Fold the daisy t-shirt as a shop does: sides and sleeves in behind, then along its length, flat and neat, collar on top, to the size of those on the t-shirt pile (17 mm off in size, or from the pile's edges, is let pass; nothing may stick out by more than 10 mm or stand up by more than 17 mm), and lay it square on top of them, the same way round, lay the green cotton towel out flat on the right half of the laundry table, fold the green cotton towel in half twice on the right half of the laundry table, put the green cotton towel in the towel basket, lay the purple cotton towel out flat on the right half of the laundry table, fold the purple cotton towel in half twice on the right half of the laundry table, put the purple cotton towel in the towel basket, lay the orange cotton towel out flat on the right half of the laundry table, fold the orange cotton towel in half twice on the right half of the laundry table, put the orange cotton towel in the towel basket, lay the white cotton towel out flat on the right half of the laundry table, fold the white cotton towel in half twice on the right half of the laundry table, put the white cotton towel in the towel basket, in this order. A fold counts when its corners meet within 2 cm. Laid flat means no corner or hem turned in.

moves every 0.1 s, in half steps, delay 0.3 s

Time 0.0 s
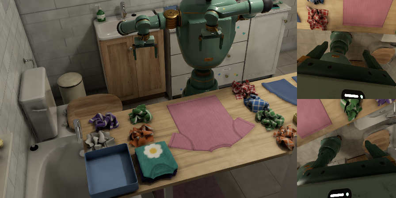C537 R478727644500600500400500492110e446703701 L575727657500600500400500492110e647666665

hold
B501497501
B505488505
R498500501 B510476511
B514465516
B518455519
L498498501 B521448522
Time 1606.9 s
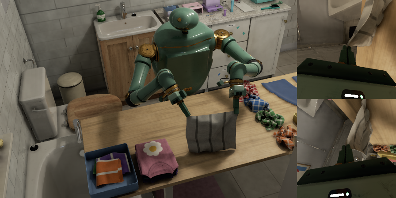C537 R530746533546565439535550579001e458760592 L586746532489570429499571570002e632741621

R501520539505500505500 L503522532502502499500
R499524542 L501524533504502499500
R502528543505500503500e493514510 L500528535
R502528543505500505500 L500530537504502501500
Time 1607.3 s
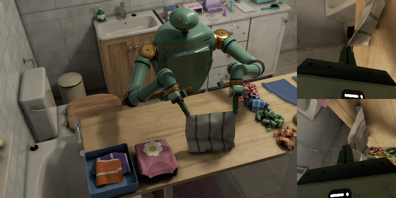C537 R530751540544567441534549580001e455762593 L587751538488571430501570571002e637744624

R502528543505498505500 L502532537
R501530541505498505500 L504532538504502499500
R501534541505500505500 L503534541504502499500
R503536541505500505500 L503536541504502499500
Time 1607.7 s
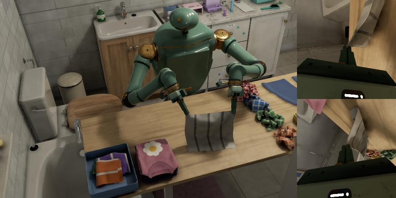C537 R530757549542570443533547582001e453764595 L587757545487572432502569573002e641748628

R504534538505498505500 L504538536504502501500
R503534539505498505500 L501540535504502501500
R501536541505500505500e497518513 L502540537
R501538541504500505500 L502538537504502499500
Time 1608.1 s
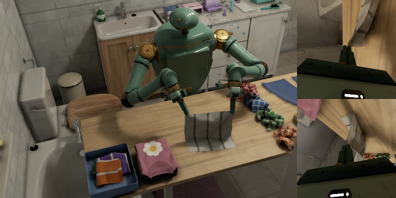C537 R531764557540574446531545584001e451766598 L588764553487574434503567574002e646752633

R503538539504500505500 L501534535
R502532531503500503500 L501528527502502499500
R503522520503500503500 L501520518502502499500
R501510510 L501510510
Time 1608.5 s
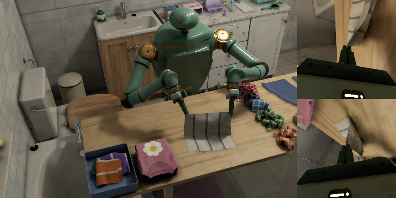C537 R531772566538577448529543585001e450769600 L589773561486575436504565576002e649757639

L499504504
R501500502
hold
hold
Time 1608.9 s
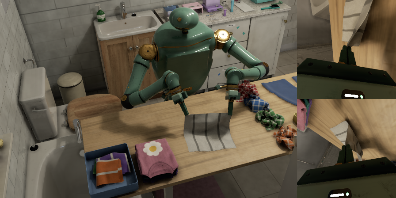C537 R532777570536579450528542586001e450771602 L589778565485576437505564576002e651759642

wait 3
R499500502 L501500502
R498506507502498499500 L500506508502500499500
R499516513502498501500 L502516516
R502526520503498503500 L503526524504498501500
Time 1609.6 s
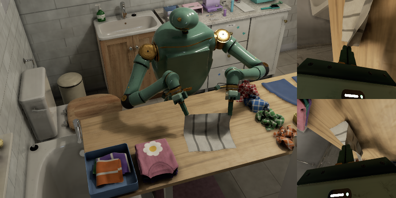C537 R532777570536579450528542586001e450771602 L589778565486576437505564576002e651759642

R501530527505498505500 L502534529506498500500
R500534531505498505500 L501536533506498500500
R501536533505496505500e501524518 L501536535506498500500
R501534533505496503500e501524518 L500536537508498500500
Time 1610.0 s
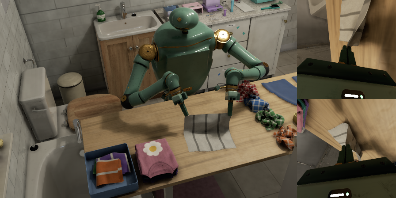C537 R532781574536580452527541587001e449773604 L589782569486578439504562578002e652761645

R501534533505498503500e500518516 L500534535508500498500
R501532533505498505500 L501532533508500498500
R501528533505498505500 L503530532508500500500
R499528534505498505500 L503528534508500500500
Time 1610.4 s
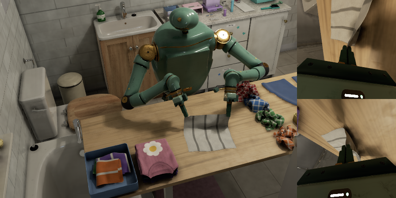C537 R532788579535583456524538589001e450777607 L590789575487580442503559581002e653763649

R496526530505498503500 L503526534508498500500
R498524530505498503500 L501524535508498500500
R500520531505496503500 L503522534506500500500
R502518529505496503500 L504520530506500500500
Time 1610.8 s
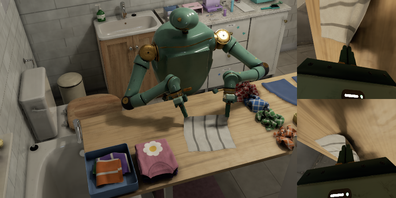C537 R532795586533585459522535591001e449780609 L590796582487583446503555584002e655765652

R501518525505498503500 L501518527
R500518523503498503500 L501516525504500499500
R502518522503496503500e504514513 L501516525506498498500
R501514518 L500512521
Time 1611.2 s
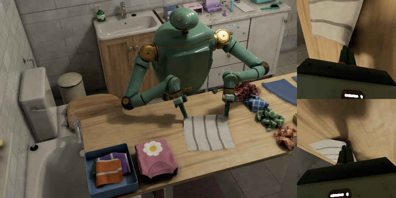C537 R532799593532587463519532593001e449782612 L591801589488586450503550586002e657766657

R501508512502498501500 L500506515504500501500
L500502508
R501500502
hold
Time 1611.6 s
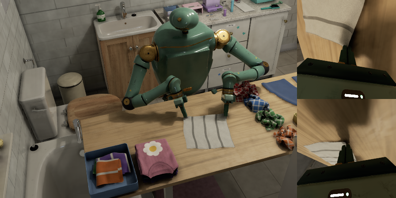C537 R533803597531589466517531594001e450784614 L591804594489587453502548588002e657767659

hold
R500498500502500501522 L501498502500500500522
R500498500503502503500 L501496504502500499500
R501498502503502503500 L502494506504500499500
R499498504505502505500 L500494508506498498500
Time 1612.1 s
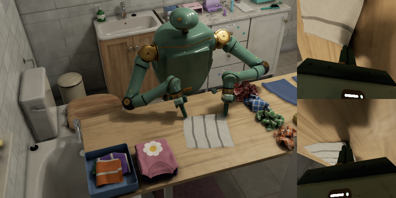C537 R533804598531589466516530594001e450784614 L591805595488588454502547588002e658767659

R500496506510506506500 L498494515510498497500
R500492508512508507500 L499492517513498496500
R500490508512512507500 L500490516513498494500
R500488508512518507500 L500488515515498494500
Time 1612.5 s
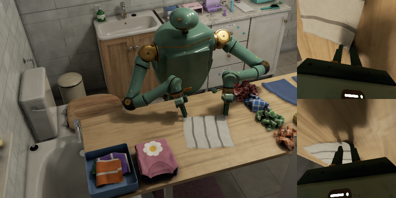C537 R533804598528591469516528595023e452784612 L591804596489589456502544590024e658766659

R500484506514524506500 L500484515515498496500
R500480506516528504500 L501482512515498496500
R499478504515530502500 L498478509515500496500
R499478502515532502500 L495476505515500496500e494478471
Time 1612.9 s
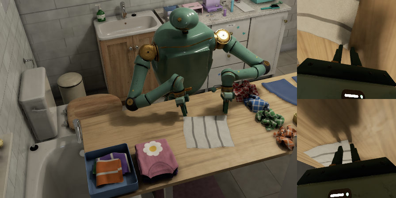C537 R533802600521594475524520595023e456779606 L591802599493593465502535594024e657763654

R499478498513532503500 L498478501512498497500e492480473
R501480496511532501500 L499480496510498497500e494480477
R500482494508532500500 L498480494508498498500
R498482492508532500500 L497480490508498498500
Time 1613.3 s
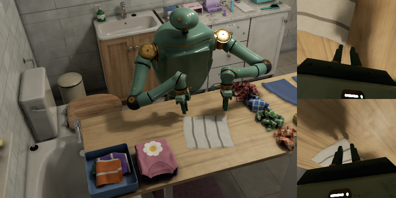C537 R533797600514597481545511589023e459770597 L591798601496597475502525597024e656758648

R499482488509532502500 L497480488508498498500
R500480485511532501500e504472486 L496478485508500498500
R500480485510532499500e503474489 L497478482508500498500
R497480488508530500500e501474489 L498478484508498498500
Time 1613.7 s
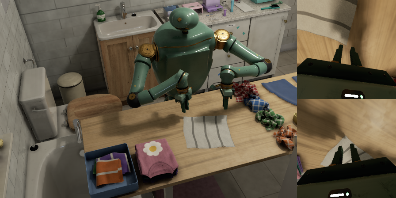C537 R533793599510598485565505576023e460762592 L591794600498598481501519598024e655754643

R498486494504520501500 L499486490
R499494498 L499494496
hold
hold
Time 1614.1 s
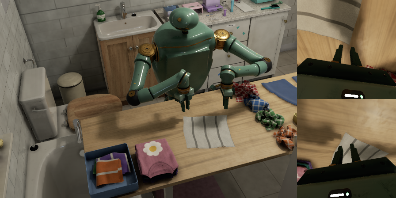C537 R533790596506599491581500559023e461756589 L590789596500599487501513599024e652749638

hold
R499498498500508500520 L501498498500500500520
R500496494500518500500 L500496494
R501494487502526499500 L499494490502502499500
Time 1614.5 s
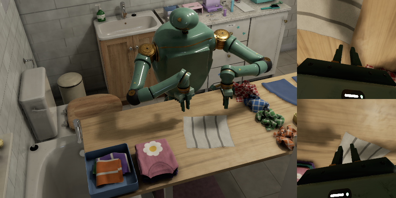C537 R532789595506599491583500556023e461755589 L590789596500599488500512599024e652748638

R500492485502532499500 L498494486
R500492485501536498500 L500496485502500499500
R501494487501538498500 L500496485502500501500
R501494487504538499500 L500494485
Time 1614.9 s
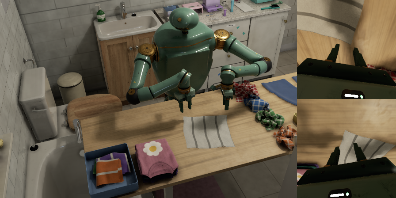C537 R533788593505599491590500544043e461753588 L590788594500599489501511599044e651747637

R500494485502536499500 L500494484502502499500
R500494485501536498500 L500496484
R500494485501536498500e499492498 L498498486502500499500
R498496486502538499500e499492498 L498498486
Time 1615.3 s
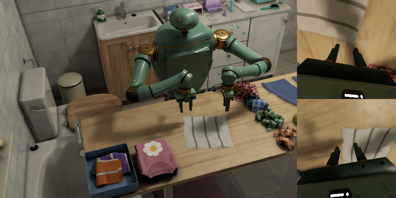C537 R533787590503600492599498517043e461749587 L590787591500600490501510600044e650747635

R499498488502536499500 L500498484502500501500
R500498485501536498500 L500498484
R500498485501536498500 L498498486502502499500
R498500486502536499500 L498498486
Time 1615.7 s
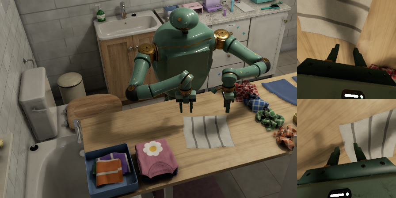C537 R532786587502600492599497490043e460746586 L590787587500600492502508600044e648746633

R498500486502536499500 L498498484502500499500
R499498488501536498500 L500498484502500499500
R499498488501536498500 L498500484
R498498486502536499500 L498500486502500499500
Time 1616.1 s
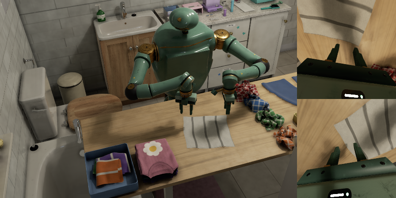C537 R532786583501600493593497463043e460744586 L590787584500600494503506600044e646746631

R500500485502536499500 L498500486
R500502484502538499500 L498502484
R500504484502536499500 L498506484500500500500
R500506485502536499500e502502499 L498508484502500501500
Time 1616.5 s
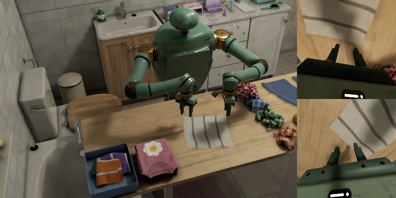C537 R532786580500600495579496439043e460741585 L589787580500600496503504600044e643745629

R500508485502536499500 L498508484
R498510486502536499500 L497508482
R498510486502536499500 L499508482502500499500
R498510486500536500500 L500510484e483514492
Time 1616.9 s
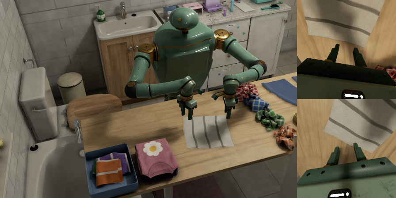C537 R532788577499600496560497420043e460740585 L589788576499600497503503600044e641746628

R498512484500536500500 L501512483
R500512484501538498500 L500514484500500500500
R500512484501536498500 L498514486
R498514484502536499500 L498514484502500499500
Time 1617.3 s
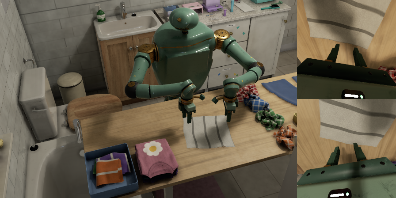C537 R531790573499600497536498407043e461740585 L588791572500600499503501600044e637748626

R498514486502534499500 L497514482
R499512490502528499500 L498512486
R498508494500520500500 L498508492
R499504498 L499502496500500500500
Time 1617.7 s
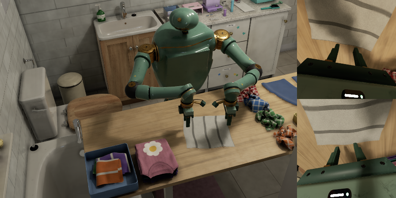C537 R531793569499600499509499400043e461740585 L588794569500600500503500600044e634750624

L500500500
hold
hold
hold
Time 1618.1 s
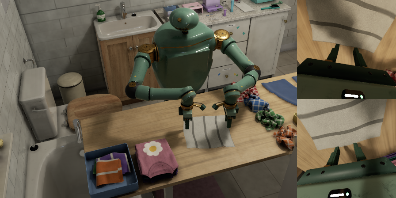C537 R531795568499600500497500400043e461740585 L588795567500600500503500600044e632751624

R501508502 L498508501
R501516504 L498518501
R499526504500502500500 L496526501
R497532503 L496530501
R499534502501502498500 L496534499
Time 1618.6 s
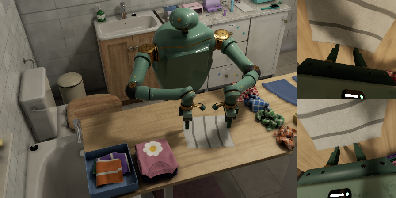C537 R531796568499600500497500400043e461741585 L588797567500600500503500600044e632752624

R501530502 L498532499
R501522502 L498522499
R501512502 L500514500
R500510500 L501510502
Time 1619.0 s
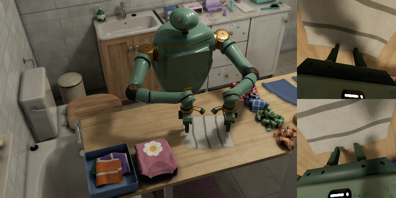C537 R531803569500600501496501400043e461745586 L587804566500600500503500600044e630756624

R500510500 L501508502
R501508502 L498506501
hold
hold
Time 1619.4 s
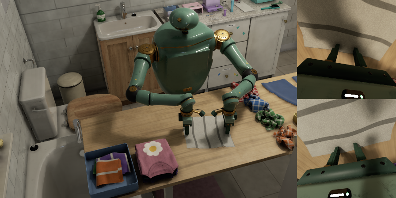C537 R531806569500600500496500400043e461747586 L587807566500600500503500600044e629758625

R500502500
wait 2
R500502500500500500497 L501504502500502500497
hold
R500502500500500500497 L501504502500500500497
hold
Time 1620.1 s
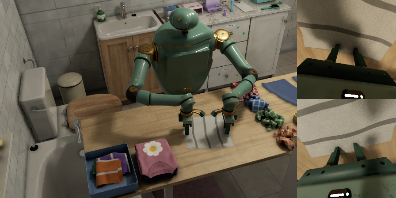C537 R531807569500600500496500400043e461748586 L587807566500600500503500600044e629758625

R498502501500500500497 L500504500500500500497
hold
R500502500500500500497 L501504502500500500497
hold
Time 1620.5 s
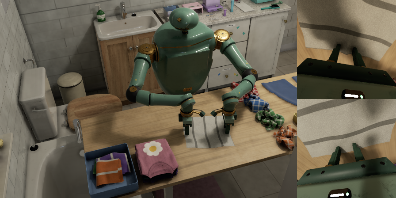C537 R531807569500600500496500400035e461748586 L587807566500600500503500600035e629758625

R501502502500500500497 L501504502500500500497
hold
R500502500500500500497 L500504500500500500497
hold
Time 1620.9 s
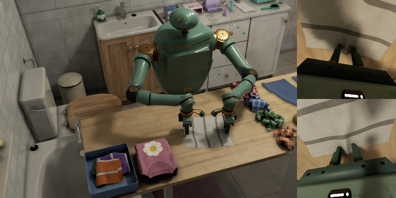C537 R531807569500600500496500400029e461748586 L587807566500600500503500600030e629758625

R500502500500500500497 L501504502500500500497
hold
R500502500500500500497 L501504502500500500497
hold
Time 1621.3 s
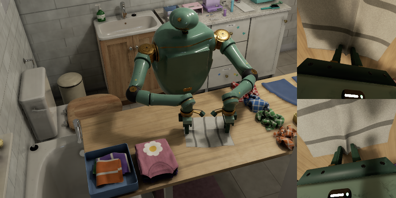C537 R531807569500600500496500400023e461748586 L587807566500600500503500600024e629758625

R498502501500500500497 L500504500500500500497
hold
R500502500500500500497 L501504502502500499497
hold
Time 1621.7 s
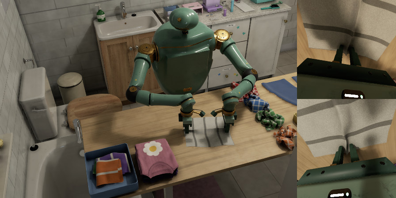C537 R531807569500600500496500400017e461748586 L587807566500600499503501600018e629758625

R500502500500500500497 L500504500500500500497
hold
R500502500500500500497 L501504502500500500497
hold
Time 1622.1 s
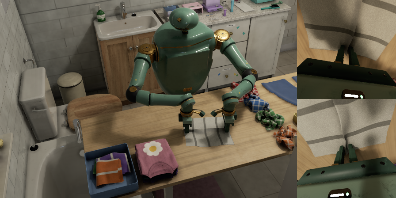C537 R531807569500600500496500400011e461748586 L587807566500600500503500600012e629758625

R500502500500500500497 L501504502500500500497
hold
hold
hold
